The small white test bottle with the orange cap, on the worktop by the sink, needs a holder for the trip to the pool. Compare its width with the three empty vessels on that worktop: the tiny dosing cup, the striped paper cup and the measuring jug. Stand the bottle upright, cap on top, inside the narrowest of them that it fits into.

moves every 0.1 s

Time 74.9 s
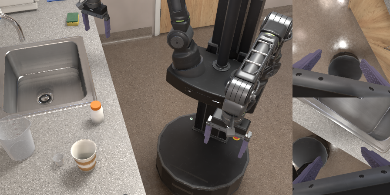C546 R442731586500600500413500550110e525650581 L565731417500600500413500550110e611658488

R501499501500500500460 L501499501
R497499494500500500460
R491500483500500500460
R485500470500500500463
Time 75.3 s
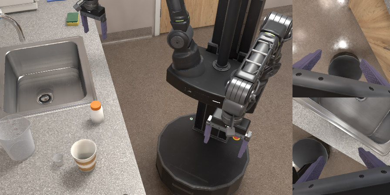C546 R439731581500600500413500550091e523650581 L566731417500600500413500550110e611658488

R481500458
R483499452
R488498451
R492498451
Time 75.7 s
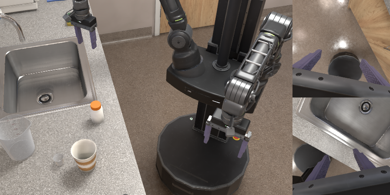C546 R432731560501600500413500550068e514653582 L565731417500600500413500550110e611658488

R494499451
R497499450497501502500
R500498450494503505500
R503498451492504507500
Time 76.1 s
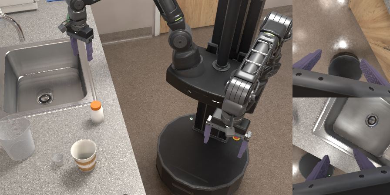C546 R430731538496600495415499553068e507656581 L565731417500600500413500550110e611658488

R505499451490505508500
R507499451489506509500
R509499451488506509500
R514500450488506508500
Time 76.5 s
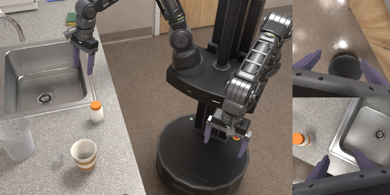C546 R433731515483597481420498560068e511654580 L566731417500600500413500550110e611658488

R518501451489506508500
R522501454489506509500
R524502458489506509500
R526503463489506508500
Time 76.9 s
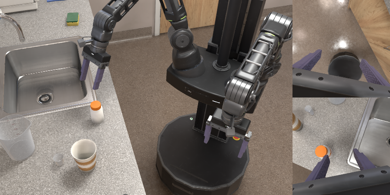C546 R442732495468589468427498568068e517652580 L566731417500600500413500550110e611658488

R526504469490505507500e518495498
R523504477492503506500
R517503487495502504500
R511501493497501502500
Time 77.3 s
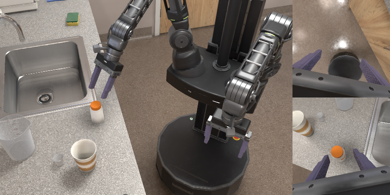C546 R451734486460583461430500572068e524650579 L566731417500600500413500550110e611658488

hold
hold
hold
hold
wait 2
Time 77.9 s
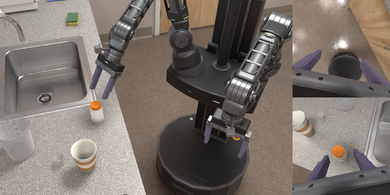C546 R451734486460583461430500572068e524650579 L566731417500600500413500550110e611658488

R501498502
hold
hold
hold
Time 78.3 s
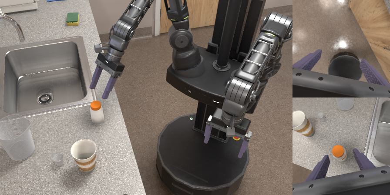C546 R452734486460583461430500572068e524650579 L566731417500600500413500550110e611658488

R498508492
R495516485
R492519485
R493517487
